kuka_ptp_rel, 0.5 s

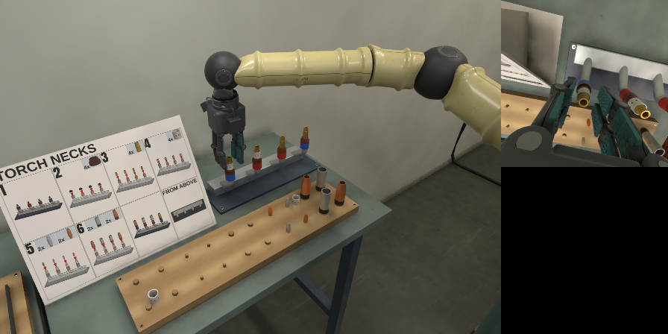R joints 103 11 85 76 103 90 -117, 812 137 132, 0 0 -100, 3 -100 0, 36. Torso joints 560. Camera 108 443 643, 72 -38 -58, -48 -88 -2

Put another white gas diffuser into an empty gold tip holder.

PTP_REL {A1 1.57, A2 -2.63, A3 1.82, A4 0.59, A5 1.30, A6 1.65, A7 3.58}
SET_torso({t1 -0.8})
